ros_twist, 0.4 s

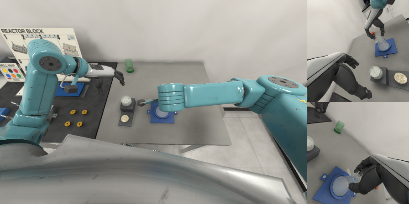R 377 11 120, 0 0 -100, 100 1 0, 32, tips 15 21 124, 22 68 125, 4 69 125. L 373 248 174, 0 0 -100, -76 65 0, 84, tips 15 2 124, 21 -97 125, 4 -96 125. Base. Head 11 59. Camera 121 12 539, 50 9 -86, 18 -98 0

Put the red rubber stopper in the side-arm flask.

right_twist: {linear: {x: 0.079, y: -0.123, z: 0.062}, angular: {x: 0.00, y: 0.00, z: -0.10}}
right_gripper: {position: 0.070}
right_thumb: {thumb_x: 0.000, thumb_y: -0.034, thumb_z: 0.000}
right_index: {index_x: -0.002, index_y: 0.038, index_z: 0.000}
right_middle: {middle_x: 0.000, middle_y: 0.038, middle_z: 0.000}
left_twist: {linear: {x: 0.000, y: 0.000, z: 0.000}, angular: {x: 0.00, y: 0.00, z: 0.00}}
left_gripper: {position: 0.084}
left_thumb: {thumb_x: 0.000, thumb_y: 0.000, thumb_z: 0.000}
left_index: {index_x: 0.000, index_y: 0.000, index_z: 0.000}
left_middle: {middle_x: 0.000, middle_y: 0.000, middle_z: 0.000}
cmd_vel: {linear: {x: 0.000, y: 0.000}, angular: {z: 0.000}}
head: {pan: 0.00, tilt: 0.00}
